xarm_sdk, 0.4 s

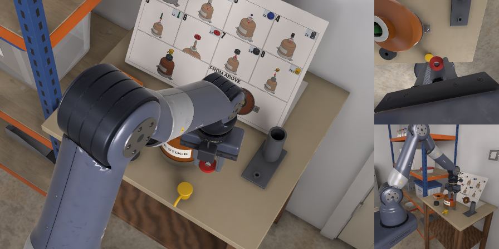R 448 -167 878, 0 -1 -100, -1 -100 1, 34. Camera -127 -230 1910, 53 10 -84, 28 -96 6
arm.set_servo_cartesian([448.4, -167.0, 878.3, 179.5, -0.3, -0.7])
arm.set_gripper_position(261)

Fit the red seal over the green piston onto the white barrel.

arm.set_servo_cartesian([501.9, -114.6, 944.3, 179.7, -0.5, 8.3])
arm.set_gripper_position(162)
